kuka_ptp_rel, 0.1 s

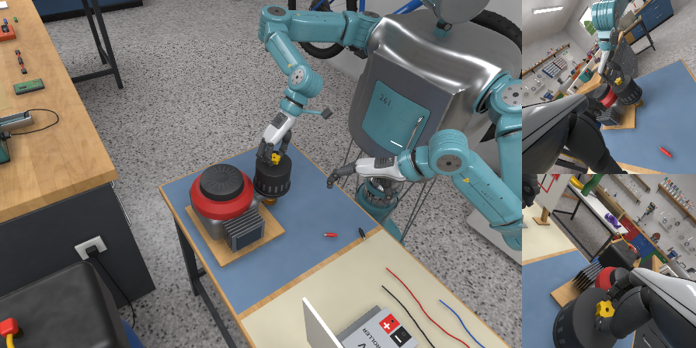R joints 103 30 -98 108 57 -73 78, 530 -79 206, -1 0 -100, 99 11 -1, 26, tips 15 25 124, 21 66 126, 4 67 125. L joints 57 47 -32 121 75 -81 3, 460 161 253, 6 -8 -99, -59 80 -10, 96, tips 15 21 118, 21 -115 119, 4 -116 120. Torso joints 308. Base. Camera 965 438 846, -42 -55 -72, -82 57 4

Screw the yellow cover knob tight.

R: PTP_REL {A1 -0.29, A2 -3.94, A3 0.16, A4 -3.08, A5 1.09, A6 -7.56, A7 10.33}
R: GRIP(11.2)
L: PTP_REL {A1 0.02, A2 -0.05, A3 -0.06, A4 -0.01, A5 -0.05, A6 -0.01, A7 0.03}
